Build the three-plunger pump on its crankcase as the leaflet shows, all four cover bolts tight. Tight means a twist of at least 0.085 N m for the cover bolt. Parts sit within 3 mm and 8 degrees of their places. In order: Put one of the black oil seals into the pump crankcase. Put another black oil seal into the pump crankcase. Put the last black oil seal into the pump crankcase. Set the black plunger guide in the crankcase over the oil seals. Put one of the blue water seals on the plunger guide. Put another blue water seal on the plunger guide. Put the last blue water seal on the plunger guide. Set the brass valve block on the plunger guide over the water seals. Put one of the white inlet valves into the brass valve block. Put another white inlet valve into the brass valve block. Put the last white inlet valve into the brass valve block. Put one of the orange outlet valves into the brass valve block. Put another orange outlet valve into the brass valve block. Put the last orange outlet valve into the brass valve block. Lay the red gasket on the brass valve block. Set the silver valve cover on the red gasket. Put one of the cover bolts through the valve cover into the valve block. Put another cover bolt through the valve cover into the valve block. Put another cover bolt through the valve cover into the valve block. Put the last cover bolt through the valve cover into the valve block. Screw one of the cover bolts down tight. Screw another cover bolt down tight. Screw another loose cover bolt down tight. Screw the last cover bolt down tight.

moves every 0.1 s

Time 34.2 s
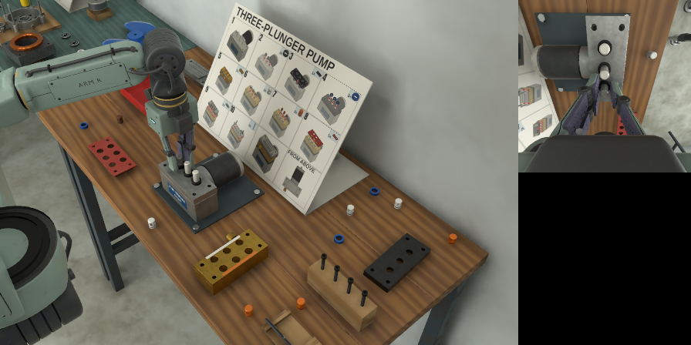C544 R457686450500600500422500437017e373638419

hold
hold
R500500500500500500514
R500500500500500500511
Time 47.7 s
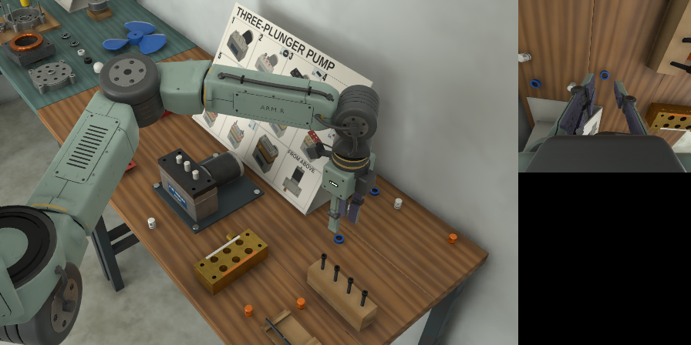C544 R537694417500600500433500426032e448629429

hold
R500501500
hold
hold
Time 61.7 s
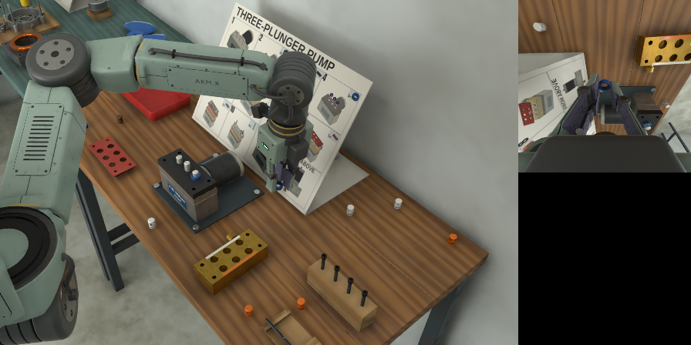C544 R504681431492599512422501438018e418620429

R447489516499491501500e451495492
R447489518499491501500e450495489
R449490517500491501500e454496487
R450490517500490501500e456497485
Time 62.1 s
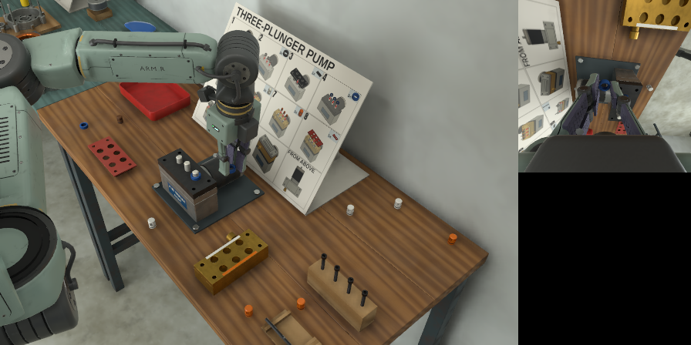C544 R481676438490599510431501428018e397618425

R457493514500492500500e465500486
R466495512500494500500e471500487
R474499509e480500490
R481502506
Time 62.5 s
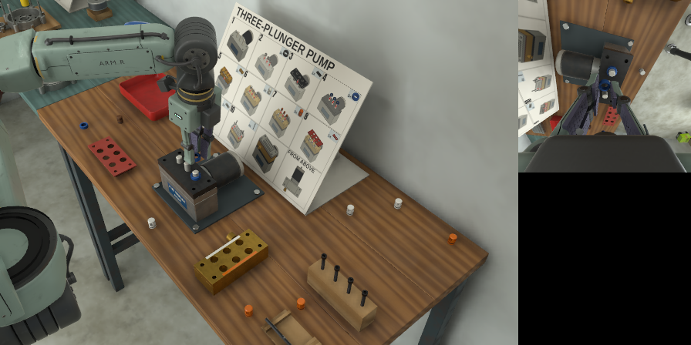C544 R466674443490599509438501422018e384618419

R489505503
R495507502500499501500
R499505501
R500502500500500500500
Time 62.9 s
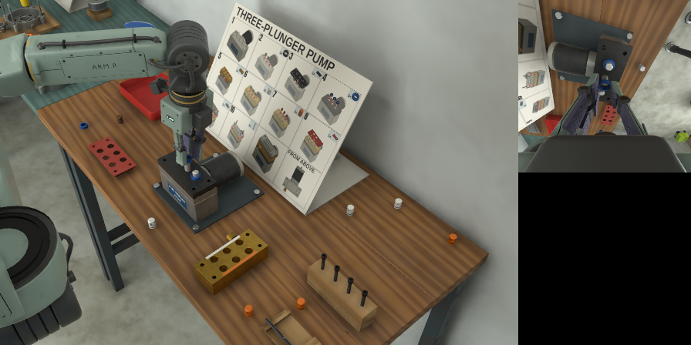C544 R463676444489599509438500421018e382619418

R500500500
hold
hold
R500502500
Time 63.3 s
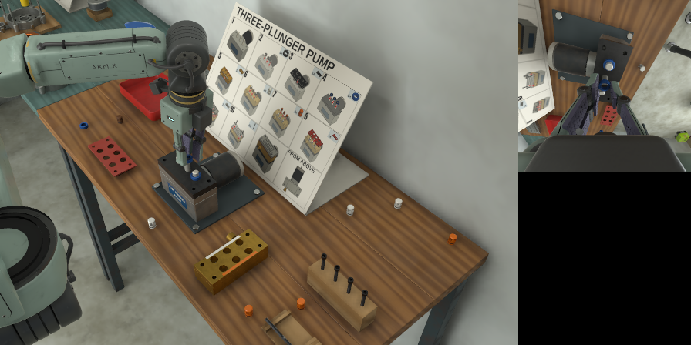C544 R463676444489599509438500421018e381619418

R500503500500501500500
R499504500500507500500
R499504500500513500500
R500504499500516500500
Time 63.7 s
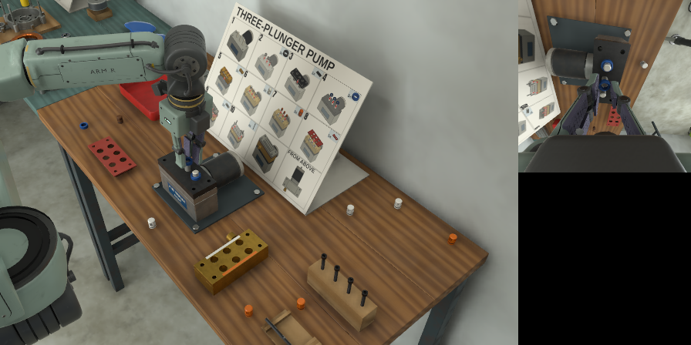C544 R462678444490599510428500430018e380621419

R500504499500516500500e496504499
R500505500500516500500
R500506500499515500500
R500506500499509500500
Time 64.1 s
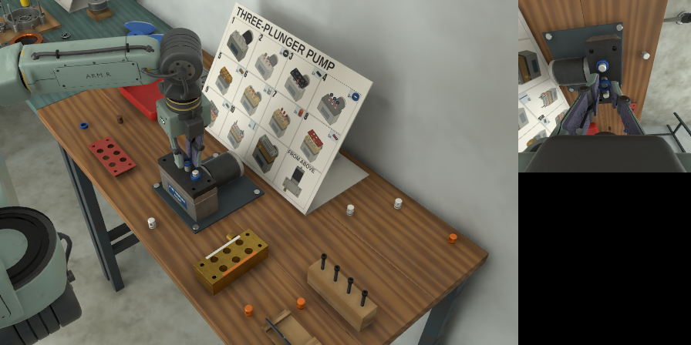C544 R462678444492599512415500448018e379623418

hold
hold
R501501500499495499500
R501498500499490499500
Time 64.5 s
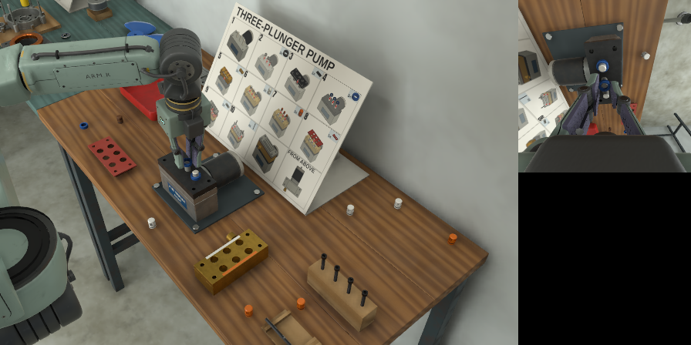C544 R462678444492599512417500444018e379624418

R500496500500486500500
R500495499500483500500e505489499
R500495500500481500500
R501496501500482500500
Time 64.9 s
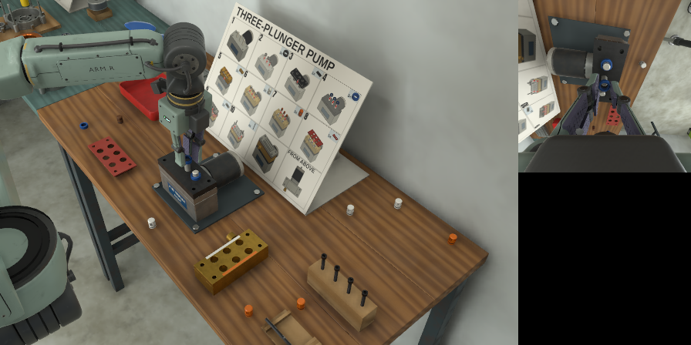C544 R462676444490599509433500425018e380620418

R501498501500489500500
hold
hold
R500502500
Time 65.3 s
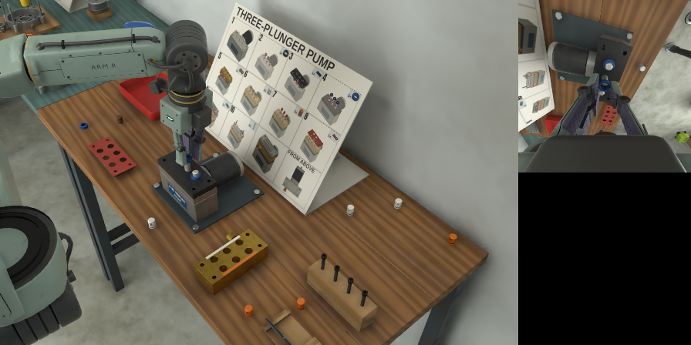C544 R463676444489599509438500421018e381619418

R500504500500501500500
R500505500500507500500
R500504499500513500500
R499504499500516500500e496504499
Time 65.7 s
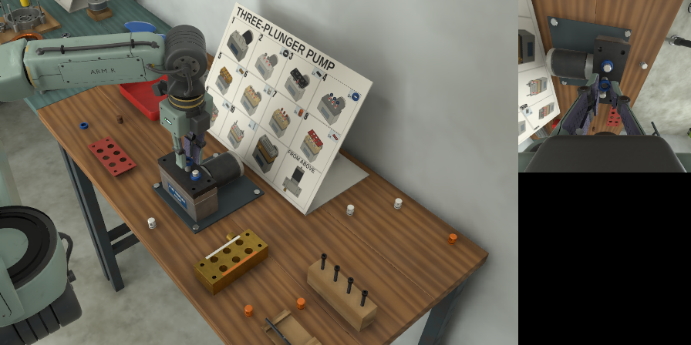C544 R463678444490599510429500430018e380621419

R499504500500516500500
R499504500500516500500
R500505500500515500500
R500505500500510500500
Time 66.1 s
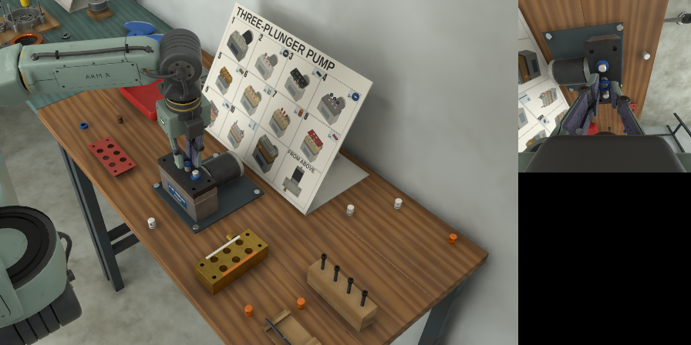C544 R462678444492599513415500448018e378623418

hold
hold
R501501500499495500500
R501498500499490500500
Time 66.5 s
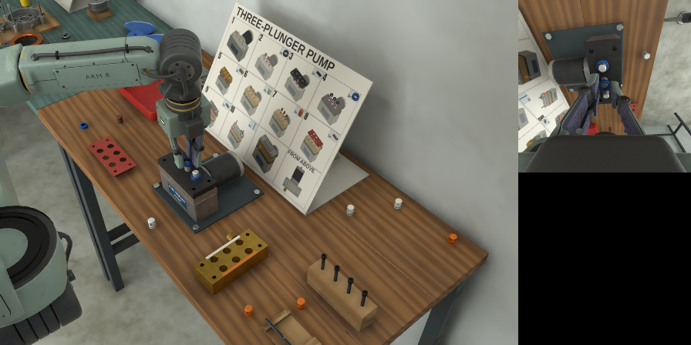C544 R462678444492599512417500445018e378624418

R500496499499485500500e504491499
R500495499500483500500e504489498
R501496500500482500500e505490499
R501497501500483500500
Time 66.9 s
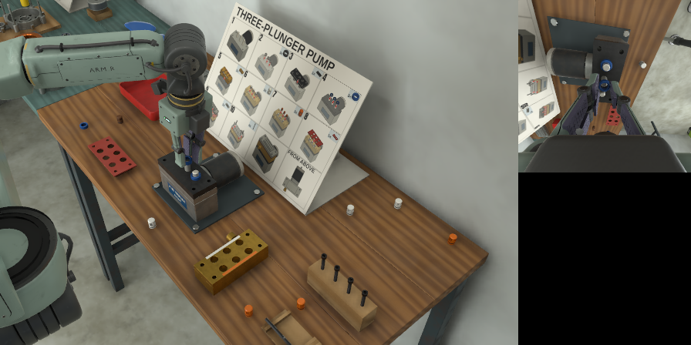C544 R462677444489599509433500426018e380620418

R501498501500489500500
hold
R500500500
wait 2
R500501500
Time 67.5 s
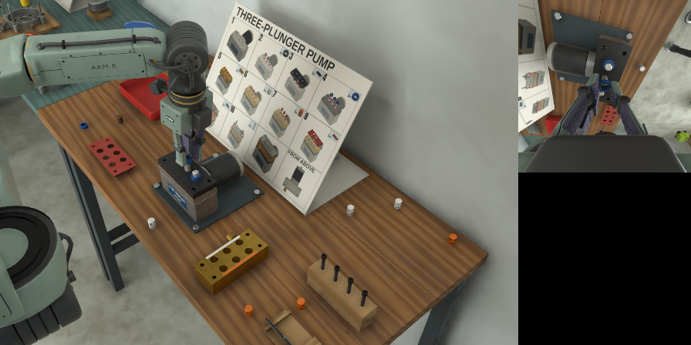C544 R463676444489599509438500422018e381619418

R501503499500501500500
R501504499500506500500
R500504500500513500500
R499504500500516500500
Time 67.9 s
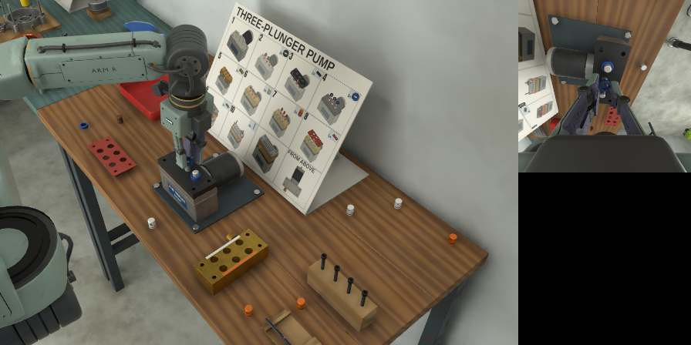C544 R463678444490599510431500428018e381621419

R499504500500516500500
R500504500500516500500e495505499
R500505500500515500500e495505499
R500506500499509500500e496505500
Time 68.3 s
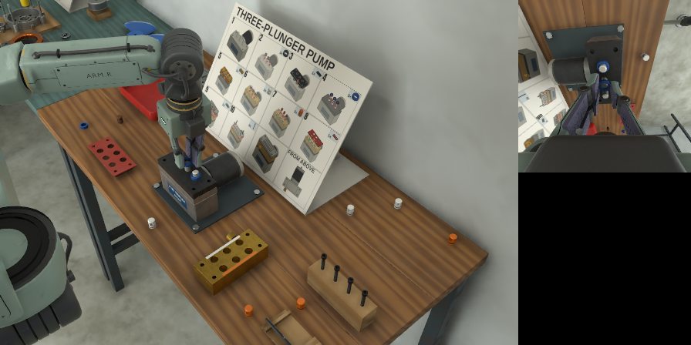C544 R462678444492599513416500446018e379623418

hold
R501505500
hold
hold
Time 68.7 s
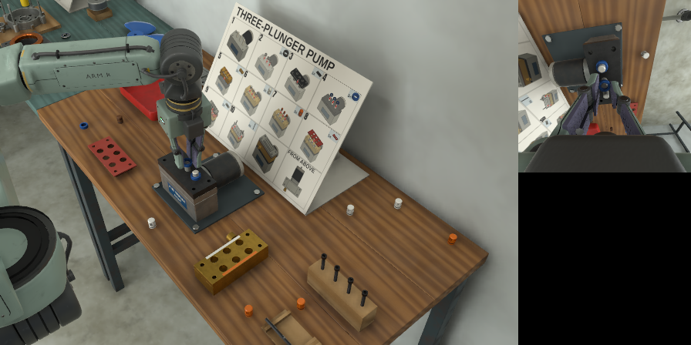C544 R462678444492599512414500448018e379623418

R501502500500495499500
R501499500500490499500
R501496499500486500500
R500495500500483500500
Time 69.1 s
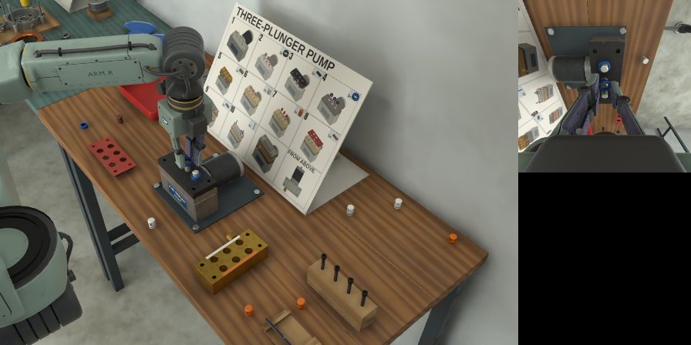C544 R463677443491599511423500436018e380622418

R500496501500481500500e505490499
R500497502499483500500e504491499
R500498501500490500500
R500499500500496500500
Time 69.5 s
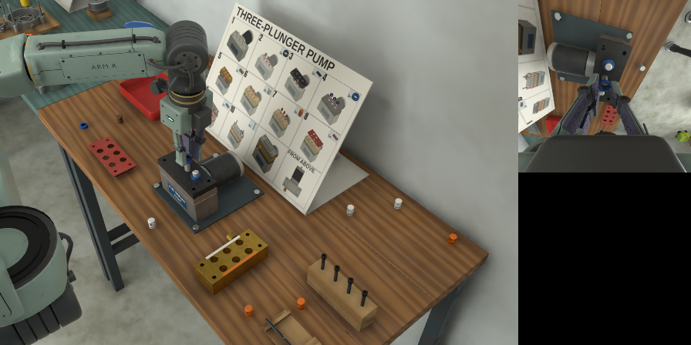C544 R463676444489599509438500422018e381619418

R500500500
hold
R500501500
R499502500
R499503501500501500500
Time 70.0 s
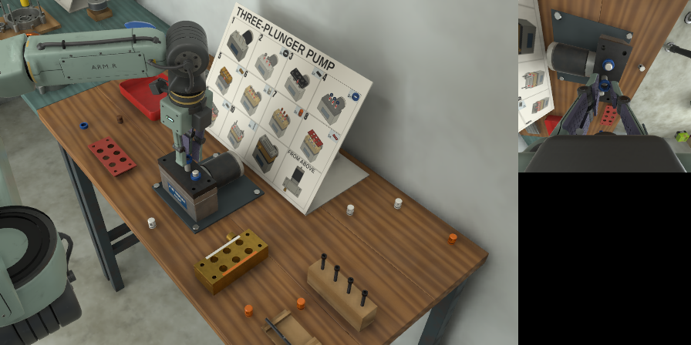C544 R462676444489599508438500421018e381619418

R499504501500507500500
R500504500500513500500
R500504499500516500500
R500504500500516500500
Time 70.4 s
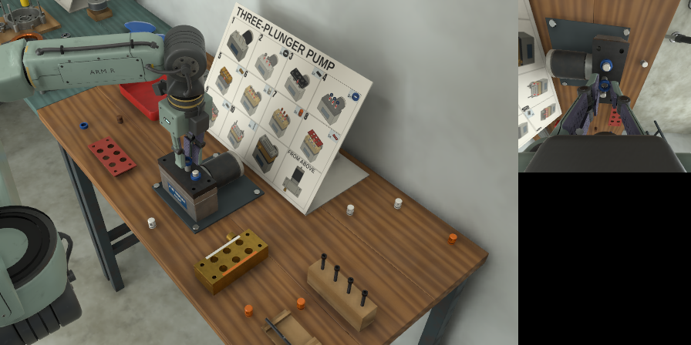C544 R462678444490599510426500432018e380622419

R499504500500516500500e494504498
R499503500500515500500
R500503500500509500500
R500501500500503500500
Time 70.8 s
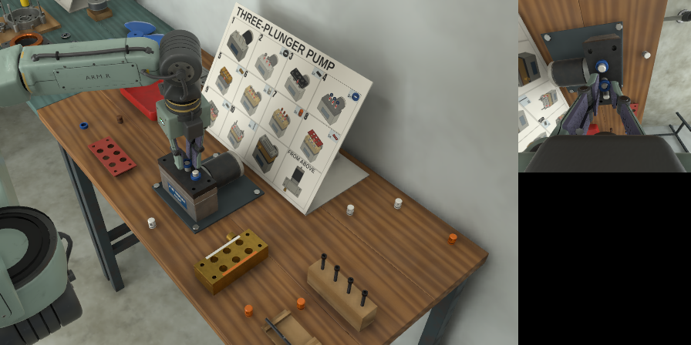C544 R462679444492599512414500448018e378624418

hold
hold
R500504499500492500500
R501507499500486500500
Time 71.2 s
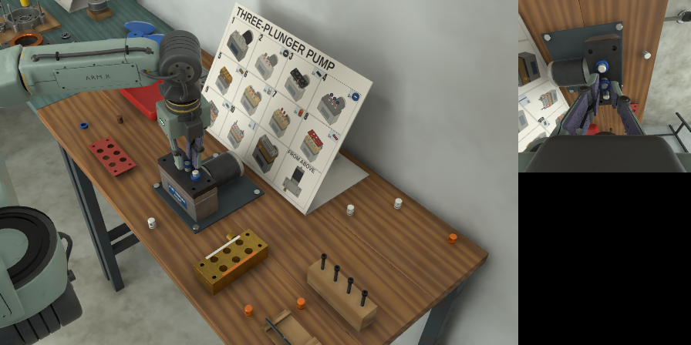C544 R462679444492599512416500445018e378624418

R501509499500489500500
R501510499
R501510499
hold
R501510499
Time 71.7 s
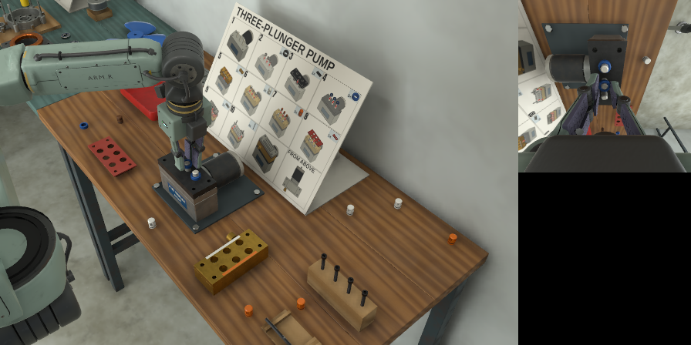C544 R462680444491599512422501437018e379623419

hold
R501509499498499500500
R501504499498495500500
R501498499499491500500
R501494498500489499500e502491498
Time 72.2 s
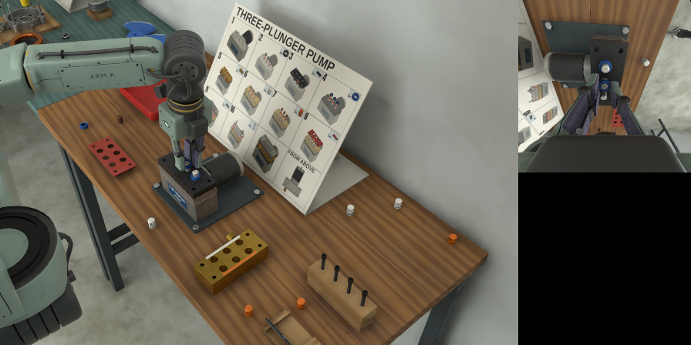C544 R462680444490599510426499432018e380623419

R501490498500488499500
R501489499500490500500
R501493500500492500500
R501498501
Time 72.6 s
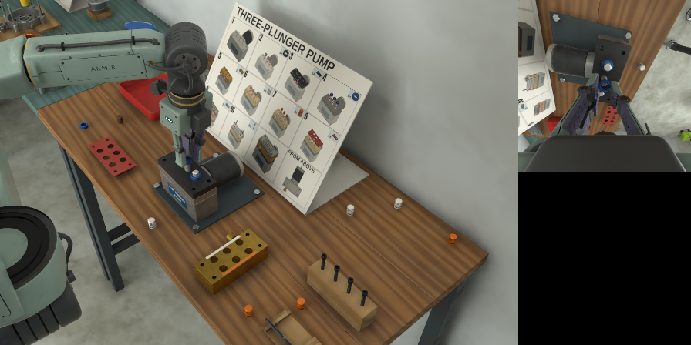C544 R462676444489599509437500422018e381620418

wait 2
R500500500
hold
R500501500
R501503500500501500500
